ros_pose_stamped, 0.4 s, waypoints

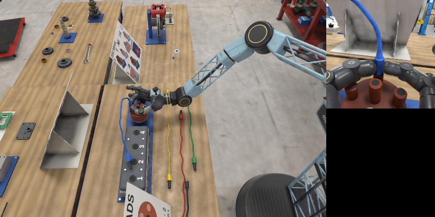R 966 -297 986, 98 18 -5, 18 -98 1, 9, tips 0 -19 159, 30 94 177, 0 13 161, -30 94 177. Camera 721 516 1928, 6 -64 -77, -100 -6 -3
pose: {position: {x: 0.9661, y: -0.2967, z: 0.9862}, orientation: {x: -0.720, y: -0.067, z: -0.689, w: 0.058}}
gripper: {position: 0.0085}
thumb: {thumb_x: 0.0000, thumb_y: -0.0191, thumb_z: 0.1586}
index: {index_x: 0.0303, index_y: 0.0942, index_z: 0.1767}
middle: {middle_x: 0.0000, middle_y: 0.0127, middle_z: 0.1611}
ring: {ring_x: -0.0303, ring_y: 0.0942, ring_z: 0.1766}

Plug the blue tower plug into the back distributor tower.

pose: {position: {x: 0.9715, y: -0.2960, z: 0.9906}, orientation: {x: -0.719, y: -0.066, z: -0.689, w: 0.058}}
gripper: {position: 0.0158}
thumb: {thumb_x: 0.0000, thumb_y: -0.0238, thumb_z: 0.1585}
middle: {middle_x: 0.0000, middle_y: 0.0172, middle_z: 0.1611}
ring: {ring_x: -0.0303, ring_y: 0.0946, ring_z: 0.1762}
